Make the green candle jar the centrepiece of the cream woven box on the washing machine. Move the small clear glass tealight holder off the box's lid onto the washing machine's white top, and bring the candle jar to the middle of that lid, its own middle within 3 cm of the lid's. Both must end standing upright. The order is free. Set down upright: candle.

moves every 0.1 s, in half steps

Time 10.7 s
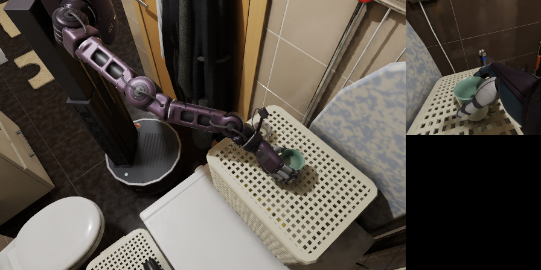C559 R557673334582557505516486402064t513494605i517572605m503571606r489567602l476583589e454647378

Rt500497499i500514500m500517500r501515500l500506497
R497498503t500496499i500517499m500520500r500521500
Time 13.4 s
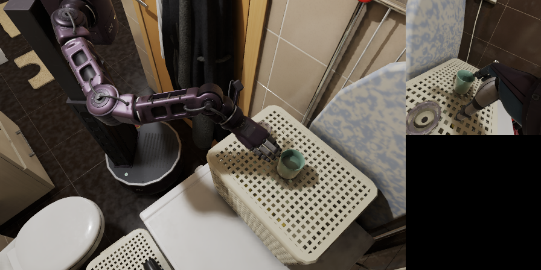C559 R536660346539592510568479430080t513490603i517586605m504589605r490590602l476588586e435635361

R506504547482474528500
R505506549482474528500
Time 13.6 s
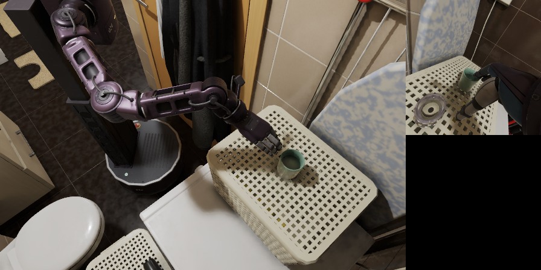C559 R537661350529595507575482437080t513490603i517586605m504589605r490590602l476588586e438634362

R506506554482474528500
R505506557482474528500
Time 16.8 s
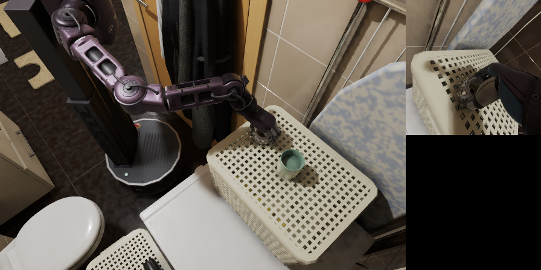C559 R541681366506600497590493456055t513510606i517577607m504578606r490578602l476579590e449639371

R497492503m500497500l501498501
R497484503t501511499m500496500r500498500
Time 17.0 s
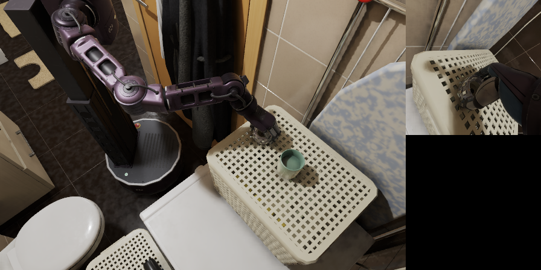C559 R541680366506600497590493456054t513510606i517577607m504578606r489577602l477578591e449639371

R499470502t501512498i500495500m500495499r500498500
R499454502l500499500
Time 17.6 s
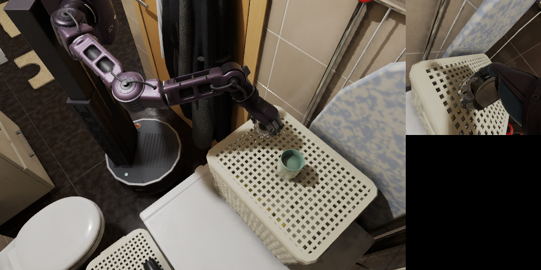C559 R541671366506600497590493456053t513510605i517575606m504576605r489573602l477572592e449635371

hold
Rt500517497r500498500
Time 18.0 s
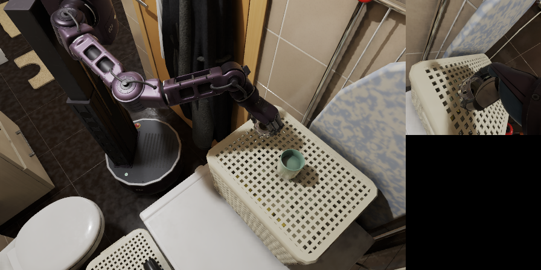C559 R541671366506600497590493456053t514510605i517575606m503576605r489573602l477572591e449635371

R490498497
R480498490
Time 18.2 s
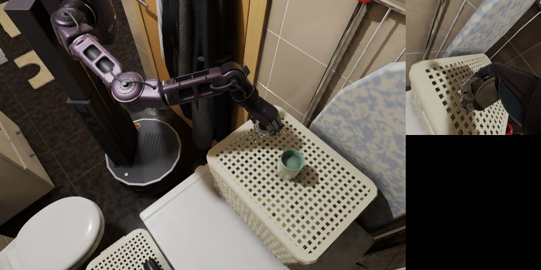C559 R540671365506600497590493456053t514510605i517575606m503576605r489573602l477572591e449635371

R459498474500502500500
R440496461500504500500t499517498i500494500
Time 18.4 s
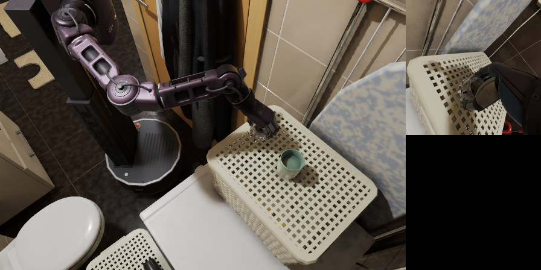C559 R536671363506600497589493456053t514510605i517575606m503576605r489573602l477572591e446635368

R419496447500506500500
R405496437500508500500
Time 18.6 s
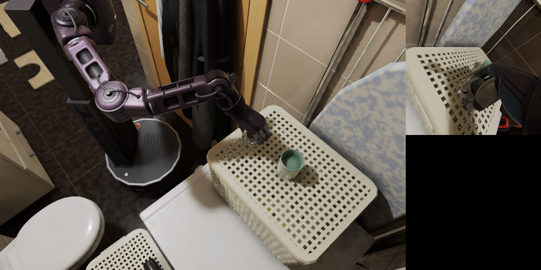C559 R529671357506600497589493454053t513510605i518575606m503576605r489573602l477572591e440635363

R398498433500510500500
R396498432500512500500e399484454
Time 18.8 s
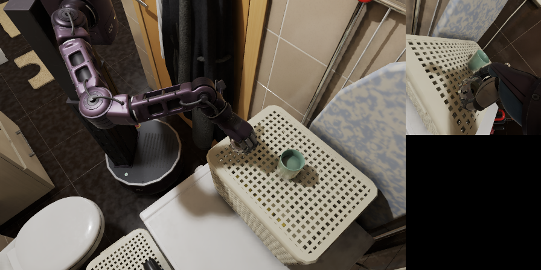C559 R519671350506600496587493451053t513510605i518575606m503576605r489573602l477572591e431635358

R395498430500512500500e399480460
R397498430500514500500e399478468
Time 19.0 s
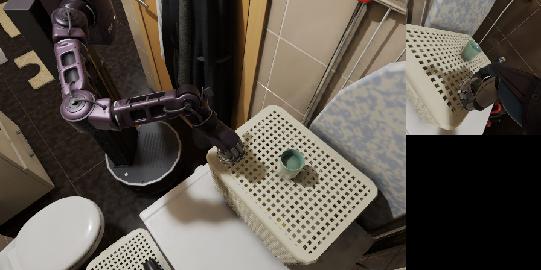C559 R510671344507600496585492448053t513510605i518575606m503576605r489573602l477572591e422633354

R397502430501514502500
R399508431499514502500
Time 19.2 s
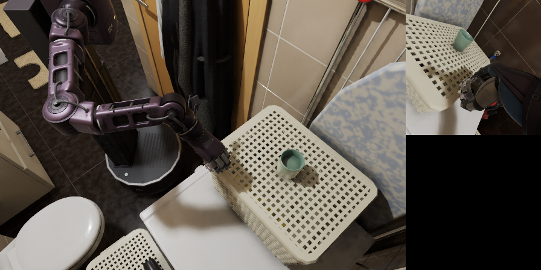C559 R500671337506600496582493444053t513510605i518575606m503576605r489573602l477572591e412631352

R402526434499514502500t498516498r501498500
R409544438500514500500
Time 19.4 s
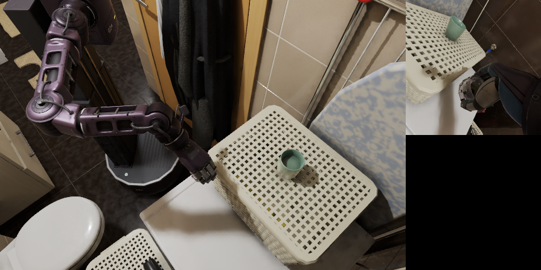C559 R491674330506600495580493440053t513510605i518575606m503576605r489573602l477572591e404629351

R421568447502514501500
R435588457500512500500
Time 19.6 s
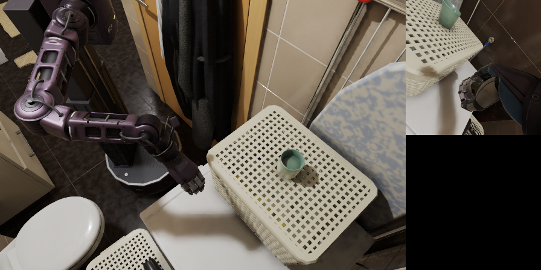C559 R484680325506600496577493436053t512510605i518575606m503576605r490573602l477572591e398628350

R451606468500512500500
R467614478500512500500
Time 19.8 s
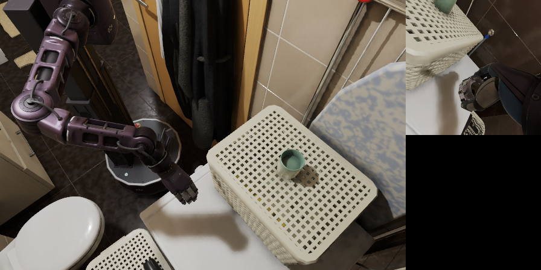C559 R480691322506600496574493434053t512510605i518575606m503576605r490573602l477572591e396627350

R479620486499512502500
R487620494499510502500
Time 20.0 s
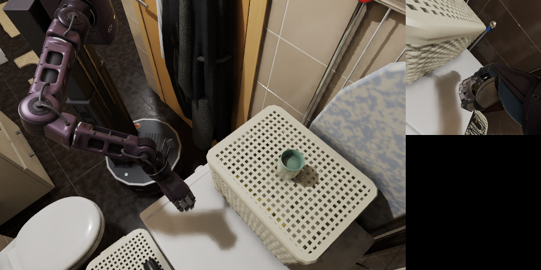C559 R478702320505600495572493431053t512510605i518575606m503576605r490573602l477572591e398630350

R494622498500508500500
R498622501
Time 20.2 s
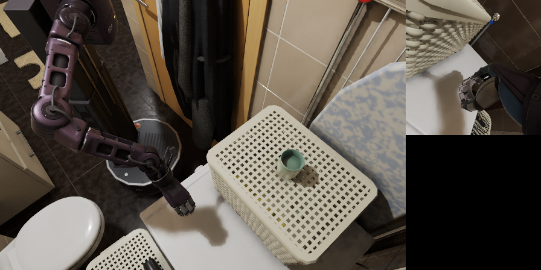C559 R478711320505600496571494429053t512510605i518575606m503576605r490573602l477572591e402634351

R499622502498502499500
R499618502t500517498r500498500e551568518
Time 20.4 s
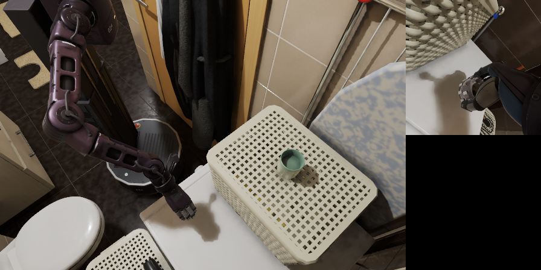C559 R477725320505600496570493429053t512510605i518575606m503576605r490573602l477572591e406640352

R499608504e550566522
R501592504
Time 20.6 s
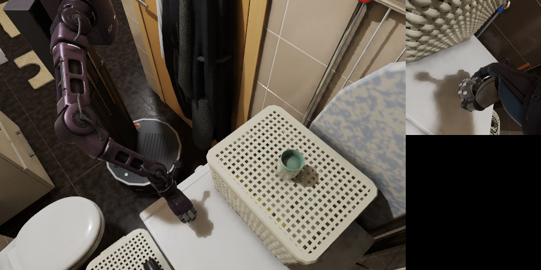C559 R477735320505600495570493429053t512510605i518575606m503576605r489573602l477572591e411646354

R501568504
R499550502
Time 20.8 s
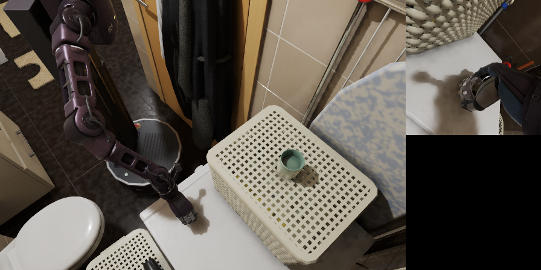C559 R478742320505600495570493429053t512510605i518575606m503576605r489573602l477572591e414651356

R499528502
R499516502
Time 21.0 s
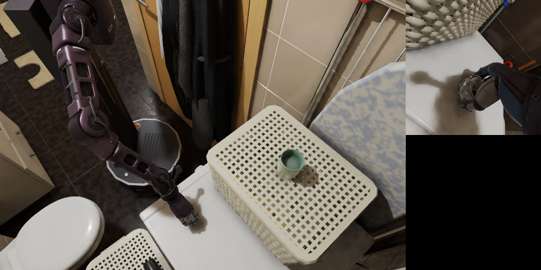C559 R477744320505600495570493429053t512510605i518575606m503576605r489573602l477572591e415654357

hold
Rt501516498
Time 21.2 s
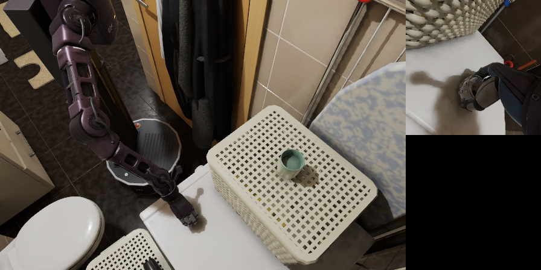C559 R478745320505600495570493429053t512510605i518575606m503576605r489573602l477572591e416655358

hold
hold
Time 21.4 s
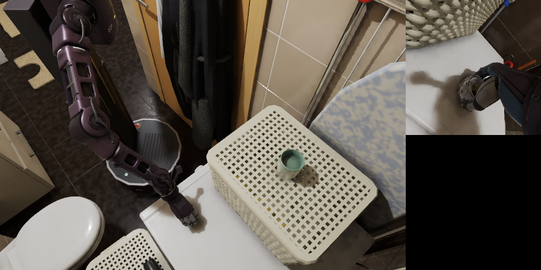C559 R478745320505600495570493429053t513510605i518575606m503576605r489573602l477572591e416655358

hold
R499498502
R502498501
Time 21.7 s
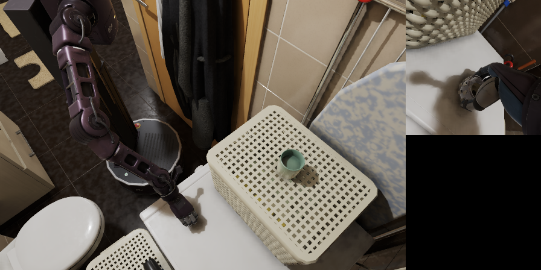C559 R478745320505600495570493429053t513510605i518575606m503576605r489573602l477572591e416655358

hold
hold
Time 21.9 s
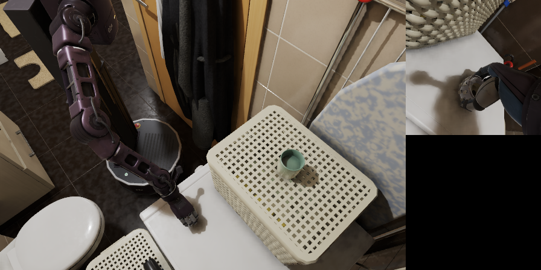C559 R478745320505600495570493429053t513510605i518575606m503576605r489573602l477572591e416655358

hold
Rt500512499i499495500m501494499
Rt500504500i500498500m500498500r500499500
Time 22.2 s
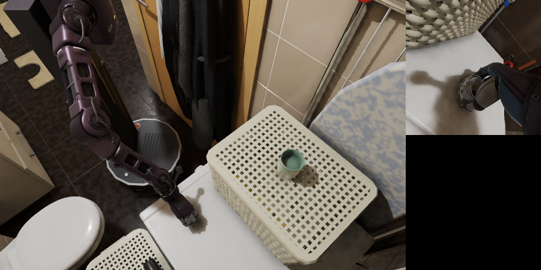C559 R478745320505600495570493429053t513509605i517575606m504576605r489573602l477572591e416655358

Rt500499500i500501500m500501500r500501500l500501500
Rt500497500i500503500m500503500r500504500l500504500
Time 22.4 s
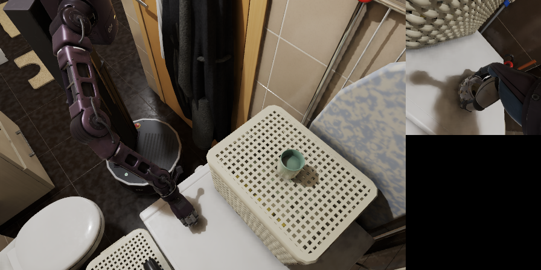C559 R478745320505600495570493429056t513508605i518575606m503577605r489573602l477573591e416655358

Rt500495500i500505500m500505500r500506500l500506499
Rt500480498i500510499m500513500r500513500l500514494
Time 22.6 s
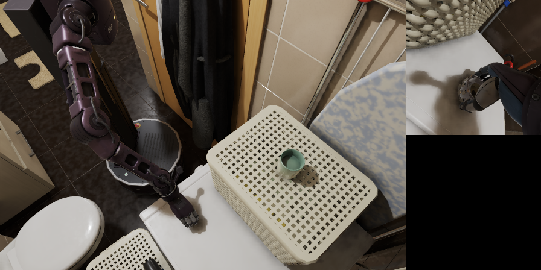C559 R478745320505600495570493429062t513505605i518579606m504580605r489578602l477577591e416655358

Rt500482498m500511500r500514500
Rt500488498i500507499l500509496
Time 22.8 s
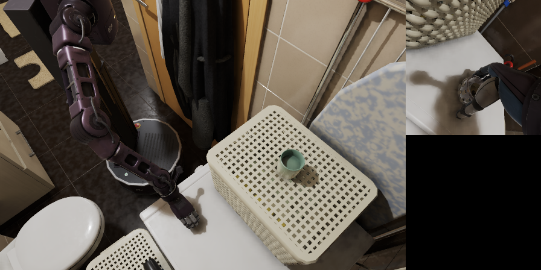C559 R478745320505600495570493429080t513491604i518585605m503589606r489588602l477586586e416655358

Ri500505499
R499494502
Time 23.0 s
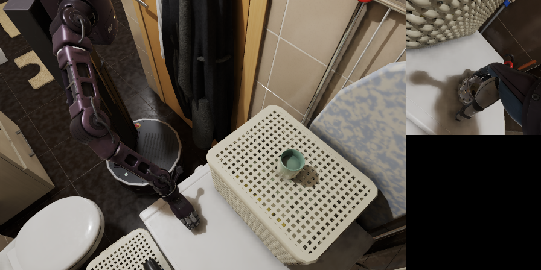C559 R478745320505600495570493429080t513490603i518589604m503590605r489590602l477588586e416655358

R499486504
R499470504
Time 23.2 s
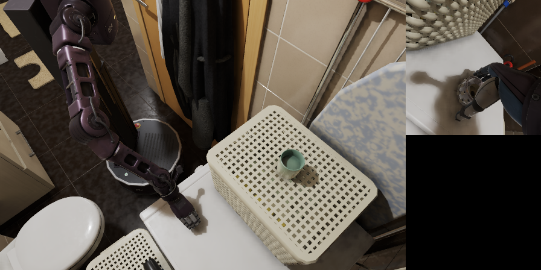C559 R478744320505600495570493429080t513490603i518589604m503590605r489590602l477588586e416654357

R499450504
R496428505
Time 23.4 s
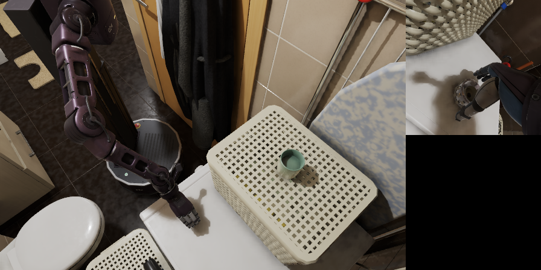C559 R478739320505600495570493429080t513490603i518589604m503590605r489590602l477588586e414651356

R490410514
R478402529
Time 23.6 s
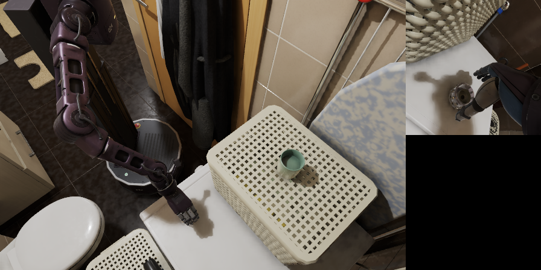C559 R477733321505600495570493429080t513490603i518589604m503590605r489590602l477588586e410645353

R463410552
R453426566
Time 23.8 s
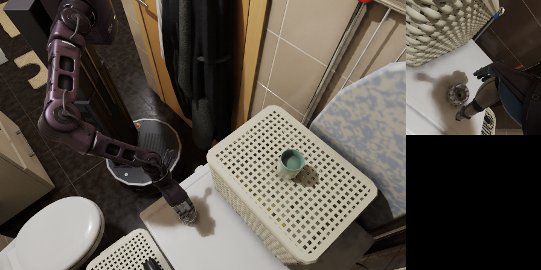C559 R473722326505600494570492429080t513490603i518589604m503590605r489590602l477588586e404638351

R452446568
R460462555
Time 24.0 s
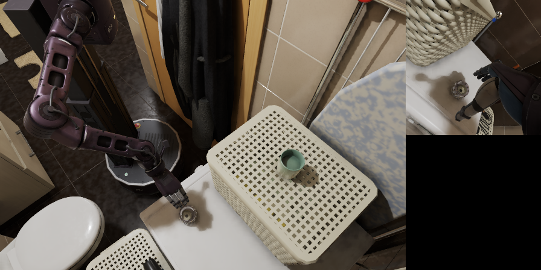C559 R469717332505600494570492429080t513490603i518589604m503590605r489590602l477588586e399633350

R472476540
R485488525
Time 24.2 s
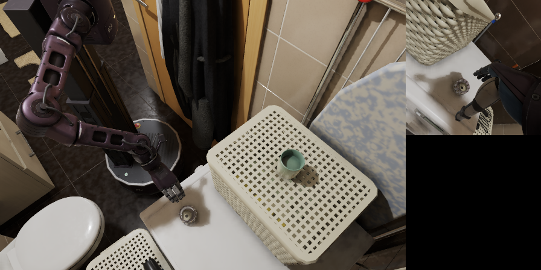C559 R466715335505600494570492429080t513490603i518589604m503590605r489590602l477588586e396630350

R492494512
R498498506
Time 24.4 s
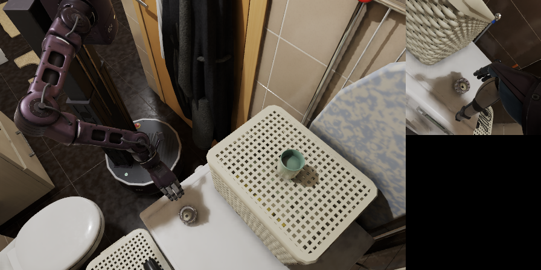C559 R466715336505600495570493429080t513490603i518589604m503590605r489590602l477588586e395630350

hold
hold
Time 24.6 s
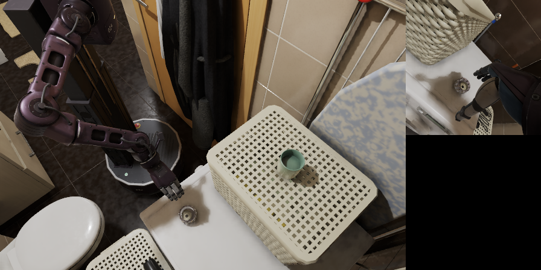C559 R466715336505600495570493429080t513490603i518589604m503590605r489590602l477588586e395629350

hold
hold
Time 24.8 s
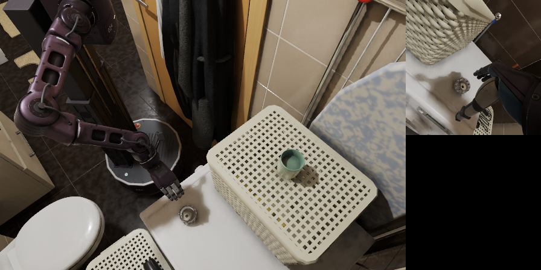C559 R466715336505600495570493429080t513490603i518589604m503590605r489590602l477588586e395629350

R501500502
hold
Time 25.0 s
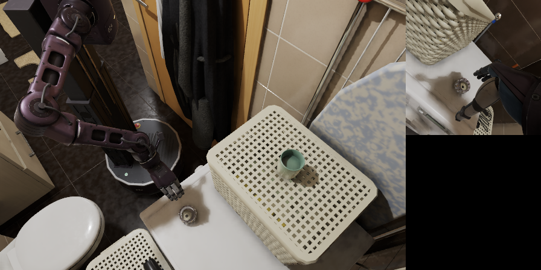C559 R466715336505600495570493429080t513490603i518589604m503590605r489590602l477588586e395629350

hold
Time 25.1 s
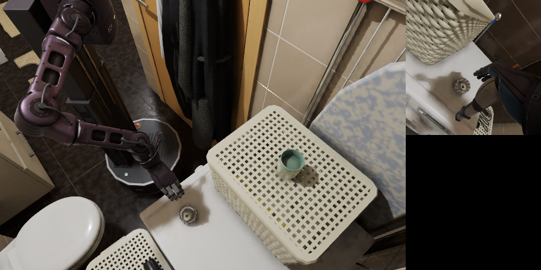C559 R466715336505600495570493429080t513490603i518589604m503590605r489590602l477588586e395630350

hold
hold
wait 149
done
